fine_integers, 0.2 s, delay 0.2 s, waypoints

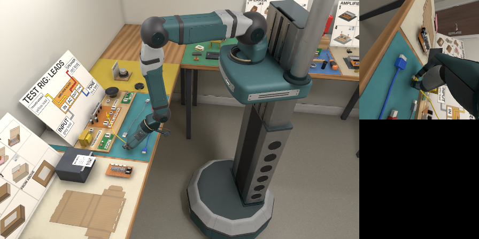R 563 39 815, 45 -43 -78, 69 72 0, 3, tips 15 33 125, 16 58 127, 6 44 74. Base. Camera 425 836 1711, -9 -72 -69, -99 14 -2
56264,3937,81509,9337,23196,-3292,325,1502,3281,12523,1578,5823,12700,572,4388,7427,0,0,0

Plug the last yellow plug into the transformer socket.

56422,3696,81678,9627,23285,-3242,0,1513,3473,12379,1650,5546,12447,573,4382,7243,-5,0,-1
